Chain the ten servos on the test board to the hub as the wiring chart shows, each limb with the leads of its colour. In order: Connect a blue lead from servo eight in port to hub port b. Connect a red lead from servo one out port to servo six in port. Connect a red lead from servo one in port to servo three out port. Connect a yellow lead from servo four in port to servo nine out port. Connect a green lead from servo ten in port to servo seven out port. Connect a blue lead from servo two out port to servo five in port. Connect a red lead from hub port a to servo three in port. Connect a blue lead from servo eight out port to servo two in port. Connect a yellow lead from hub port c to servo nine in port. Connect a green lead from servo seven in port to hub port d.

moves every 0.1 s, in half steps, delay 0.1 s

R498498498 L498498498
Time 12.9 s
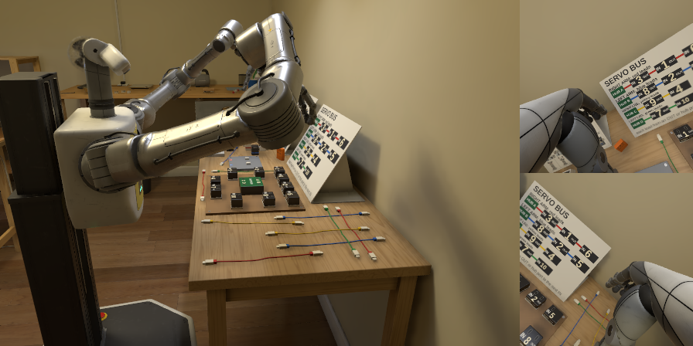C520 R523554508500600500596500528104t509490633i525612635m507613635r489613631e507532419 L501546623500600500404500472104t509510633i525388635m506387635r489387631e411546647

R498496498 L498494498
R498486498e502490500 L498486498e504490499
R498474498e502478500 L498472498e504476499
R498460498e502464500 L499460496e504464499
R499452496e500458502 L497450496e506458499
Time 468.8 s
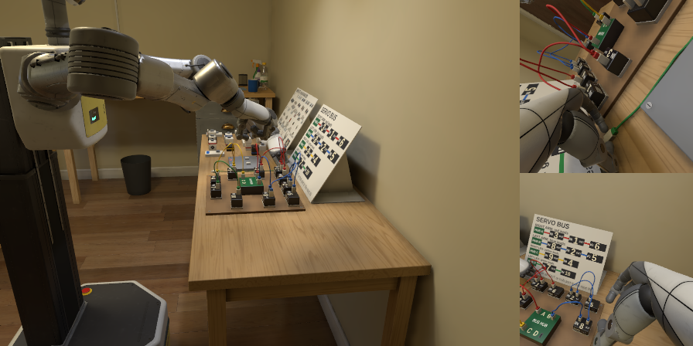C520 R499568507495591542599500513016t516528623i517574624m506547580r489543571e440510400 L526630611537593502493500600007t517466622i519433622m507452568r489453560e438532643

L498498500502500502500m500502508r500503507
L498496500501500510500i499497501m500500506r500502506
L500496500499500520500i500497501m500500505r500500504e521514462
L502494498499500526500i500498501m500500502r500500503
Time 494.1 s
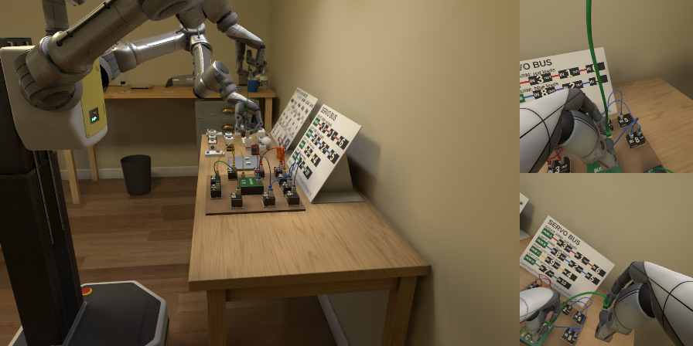C520 R495526534500600500599500513000t518541622i519564623m507548568r489547560e454476441 L492575548499588452401492488000t518460622i520438623m507452571r489455563e432498645

R491516489506502501500t503527486 L486502496t503474487m500499497
R487534476512502502500t503527486 L474504495502498498500t503474487r500499499
R482552465518502502500t503527486 L461506491504498499500t503474487r500499499
R478570455522502503500t503527486 L449508487506498499500t503474487
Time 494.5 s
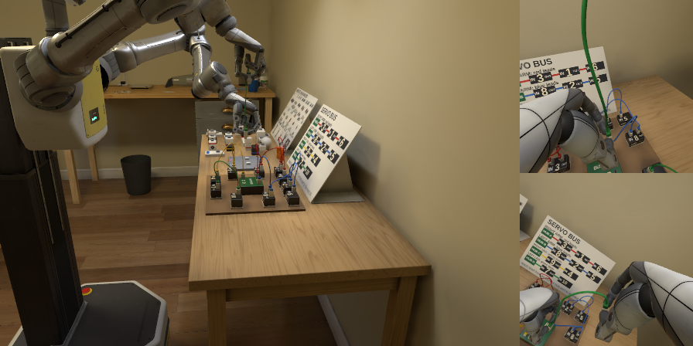C520 R493530532500600504599500512000t518541622i519564624m507548568r489547560e454479437 L490575548500588453401493487000t518461622i520438623m507451568r489454561e432498645

R472584450526502503500t503527486 L441512486506496497500t503474487
R471592446528502506500t503527486e479576411 L437512486506496497500t503474487e511508489
R471592446529504506500t503527486e471578412 L437514486506496497500t503474488i504524485e514506484
R472590450528504506500t503527486e467580415 L441520488506498497500t503474488
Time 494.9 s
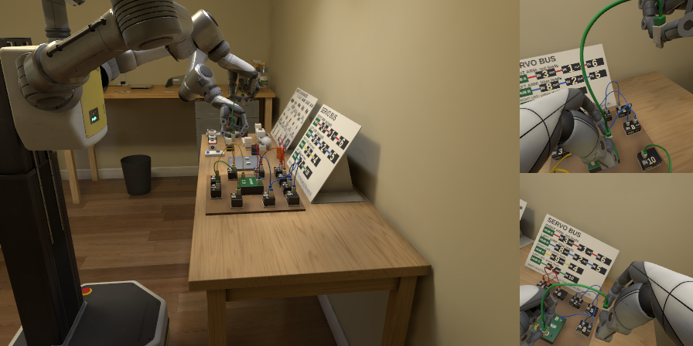C520 R489546523498598521599500510000t518541622i520564623m507548568r489547560e451492421 L479578546503590456401495484000t518461622i520438623m507451568r489454560e433501645

R473590456526504503500t503527486e467584427 L447530491506498499500t503474487
R480588467520502503500t503527486e474578448 L459546493504498501500t504474487
R487586478514500502500t503527486 L471566494504498501500t504474487
R493582489t503527486 L484584498t504474487
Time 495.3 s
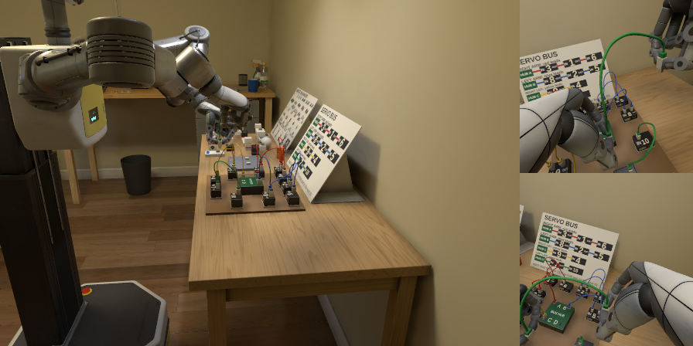C520 R484564515496593538600501508000t518541622i520564623m507548568r489547560e445508406 L468584544505592460402498482000t518460622i520438623m507451568r489454560e437505642

R497576496t503527486 L492594501t504474487e515588492
R498558502t503527486 L496590501t504474487e511580495
R498542502t503527486e507524505 L498580502t504474487e507568493
R498524500500502500500t503527486e504520501 L498562502t504474487e503554492
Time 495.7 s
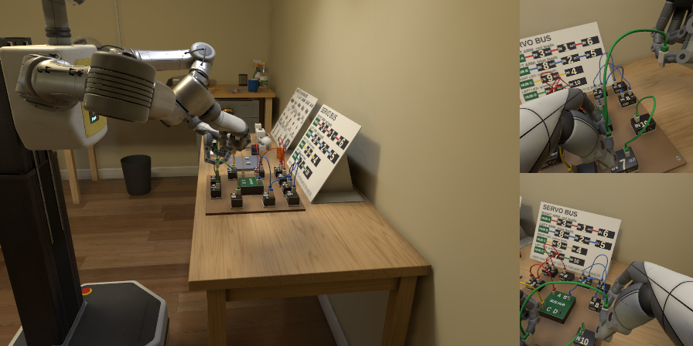C520 R483579513495591540600501508000t518541622i520564623m507548568r489547560e444520404 L466602543505592461402497482000t518460622i520438623m507451568r489454560e441522639

R498510500t503527486e502514502 L498546502t504474487e501538496
Rt503527486 L496530499t504474487
R498498502t503527486 L498518502t504474487
Rt503527486 L498508502t504474487
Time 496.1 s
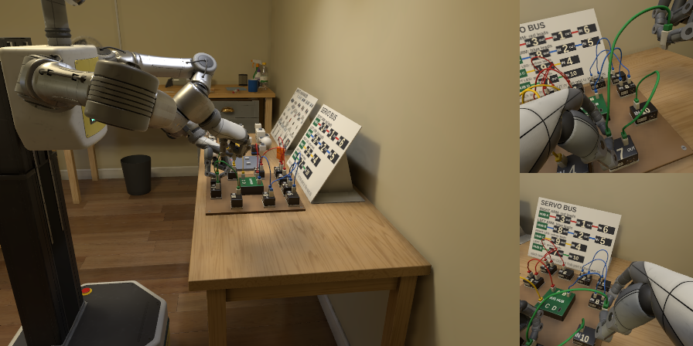C520 R483583513496591540600502507000t518541622i520564624m507548568r489547560e445523404 L466613543505592461402498482000t518460622i520438623m507451568r489454560e441531638

Rt503527486 Lt504474487
Rt503527486 Lt504474487
Rt503527486 Lt504474487
Rt503527486 Lt504474487
Rt503527486 Lt504474487
R498498502t503527486 L500498502t504474487
R497498504t503527486 L499498504t504474487
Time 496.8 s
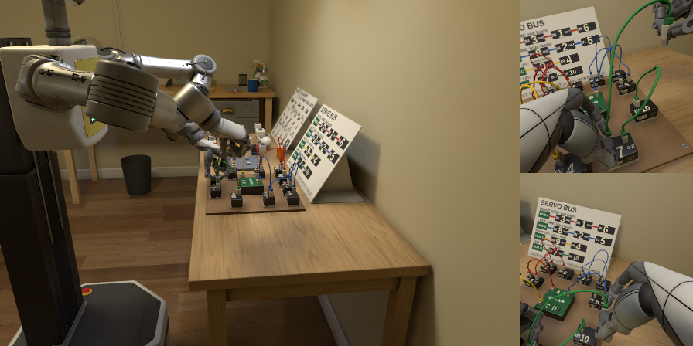C520 R483583513496591540600502507000t518541622i520564624m507548568r489547560e445522404 L466614543505592461402498482000t518460622i520438623m507451568r489454560e441532638

Rt503527486 Lt504474487
Rt503527486 Lt504474487
Rt503527486 Lt504474487
Rt503527486 Lt504474487
Rt503527486 L496502501500498498500t504474487
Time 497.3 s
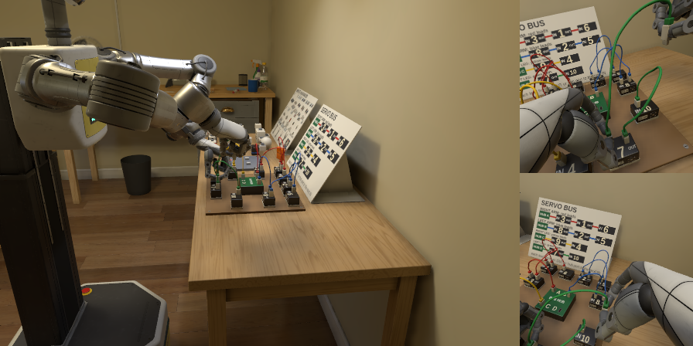C520 R483583514496591540600502507000t518541622i520564624m507548568r489547560e445523404 L467614544505592461402498482000t518460622i520438623m507451568r489454560e441532639

Rt503527486 L494510501500496498500t504474487
Rt504527486 L494514501500496498500t504474487
Rt504527486 L496512501t504474487
Rt504527486 L496508501500498500500t504474487
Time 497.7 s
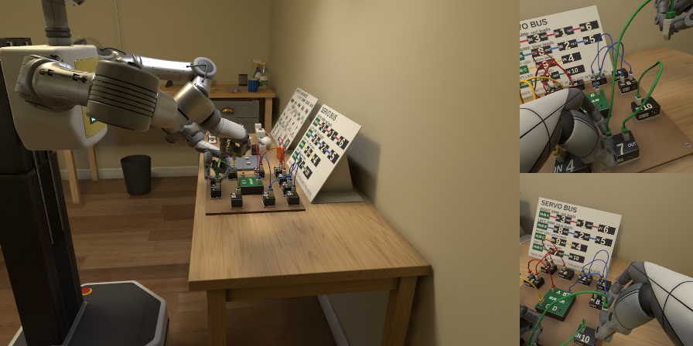C520 R483583514496591540600502507000t518541622i520564624m507548568r489547560e445523404 L466616544507592461402499479000t518460622i520437623m507451568r489454560e441534638

Rt504527486 L498508500t504474487
Rt504527486 L498510500t504474487
Rt504527486 L498512500
Rt504527486 L498512500
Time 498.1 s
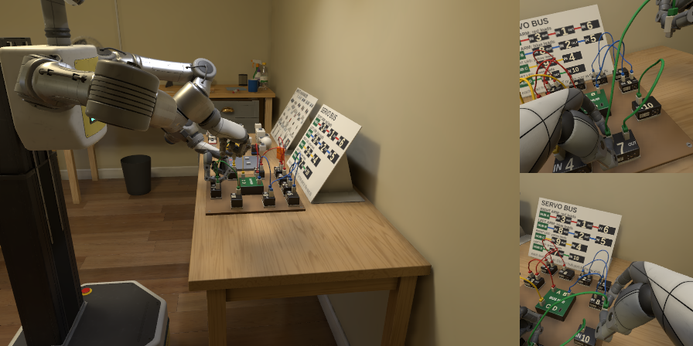C520 R483583514496591540600501507000t518541622i520564624m507548568r489547560e445523404 L466617544507592461402499479000t518460621i520437623m507451568r489454560e441535638

Rt504527486 L498512500
Rt504527486 L496514499
Rt504527486 L496514499
Rt504527486
